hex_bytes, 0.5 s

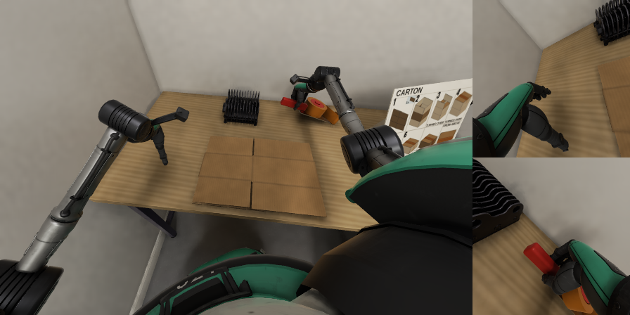R 296 452 667, -1 100 -1, -8 0 100, 15, tips 17 30 124, 22 61 126, 4 60 126, -13 61 121, -28 59 109. L -225 398 338, 0 100 0, 39 0 -92, 96, tips 15 12 123, 21 -106 124, 4 -106 125, -13 -107 122, -28 -104 102. Base. Camera 1332, 3 79 61, 100 -3 0

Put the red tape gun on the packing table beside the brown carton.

81380D33A8037F17FEFE3800800800800800800800800800800800800800800800800800800800800800000800800800800800800800800800800800800800800800800800800
